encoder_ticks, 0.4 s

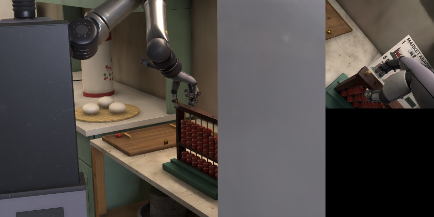R joints 140 45 -111 140 -67 76 49, -17 -454 221, 3 1 -100, 31 -95 -1, 41, tips 12 13 105, 20 65 105, 6 66 105, -9 34 55. Torso joints 832. Base. Camera -1583 -54 628, 95 -20 -25, -21 -98 -3
3638,2564,785,3643,1286,2918,2606,41,12,13,105,20,65,105,6,66,105,-9,34,55,832,0,0,2048

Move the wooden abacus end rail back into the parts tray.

3660,2678,716,3550,1283,2970,2608,41,13,12,105,20,65,105,6,66,105,-9,34,55,832,0,0,2048
